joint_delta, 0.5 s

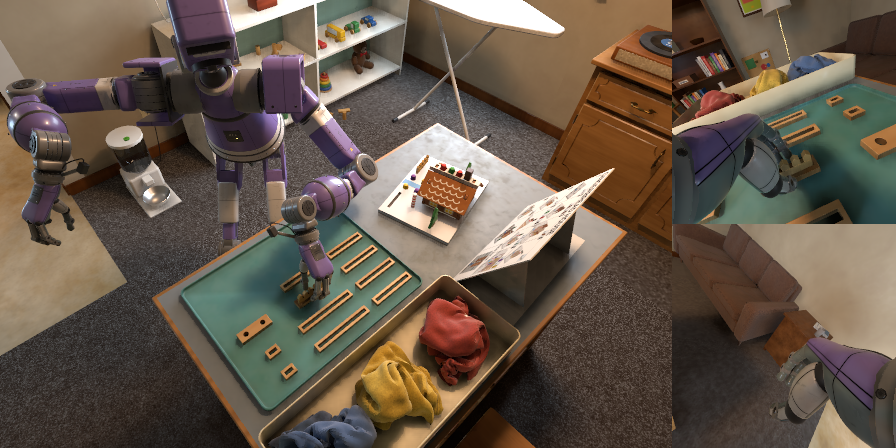R joints 141 86 -105 127 -118 80 -112, 458 -367 1002, 0 0 -100, 90 -43 0, 34, tips 15 22 125, 24 71 126, 6 71 125, -10 40 66. L joints 52 43 -29 116 14 -88 81, 544 254 852, 22 -17 -96, -75 -66 -5, 25, tips 15 -27 125, 24 -67 125, 7 -66 125, -10 -40 66. Torso joints 396. Base. Camera 1143 317 1816, -65 1 -76, 1 100 -1

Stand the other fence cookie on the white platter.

R500500500500500500500501t500500500i500500500m500500500r500500499 L500500500500500500500480t500490500i500510500m500510500r500500500 B500500500
